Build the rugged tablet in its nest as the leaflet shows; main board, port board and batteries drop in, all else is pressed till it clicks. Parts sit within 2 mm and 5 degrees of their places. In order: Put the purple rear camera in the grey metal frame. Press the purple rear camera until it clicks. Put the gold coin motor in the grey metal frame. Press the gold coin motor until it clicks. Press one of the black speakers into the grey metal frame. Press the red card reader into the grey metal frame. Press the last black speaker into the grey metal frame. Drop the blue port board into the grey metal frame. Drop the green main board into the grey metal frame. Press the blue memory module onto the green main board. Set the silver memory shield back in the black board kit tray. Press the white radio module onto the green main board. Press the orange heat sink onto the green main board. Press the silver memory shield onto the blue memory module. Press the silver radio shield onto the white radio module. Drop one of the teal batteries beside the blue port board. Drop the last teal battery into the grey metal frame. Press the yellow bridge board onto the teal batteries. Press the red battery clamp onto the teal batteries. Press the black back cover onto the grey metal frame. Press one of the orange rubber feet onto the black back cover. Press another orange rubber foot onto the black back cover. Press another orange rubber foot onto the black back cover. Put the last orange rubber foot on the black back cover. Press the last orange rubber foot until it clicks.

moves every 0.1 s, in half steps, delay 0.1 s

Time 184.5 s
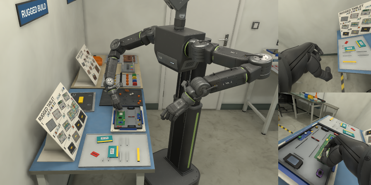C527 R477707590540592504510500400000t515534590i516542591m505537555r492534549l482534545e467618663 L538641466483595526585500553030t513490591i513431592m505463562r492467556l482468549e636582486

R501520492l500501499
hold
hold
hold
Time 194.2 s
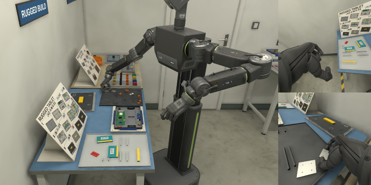C527 R440716674528586457417500444016t514518591i514558592m505536557r491535551l482533546e499635684 L538641466483595526585500553030t513490591i513431592m505463562r492467556l482468549e636582486

R501492502
R501484502
R502472499
R504460492500498500500e524470538
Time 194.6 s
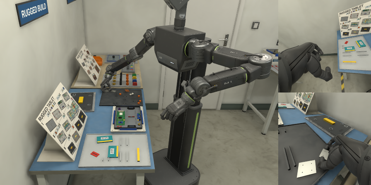C527 R440715674528586457417500444016t514518591i514558592m505536557r491535551l482533546e501634685 L538641466483595526585500553030t513490591i513431592m505463562r492467556l482468549e636582486

R509452474500492500500e529462546
R520450452500484500500
R534460422501472502500
R544472394503464503500
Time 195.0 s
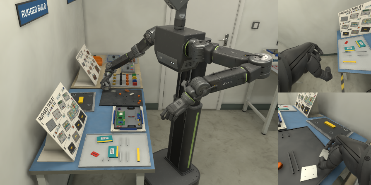C527 R442708670530586460419500441016t514518591i514558592m505536557r491535551l482533546e505628692 L538641466483595526585500553030t513490591i513431592m505463562r492467556l482468549e636582486

R552486375503458503500t499502499i501495498l500501499
R557494366503456503500t499503499m500501499r500500499
R559500362503454503500i501494498m500501498r500501498e489498496
R560500360502454506500l500500499e481502490
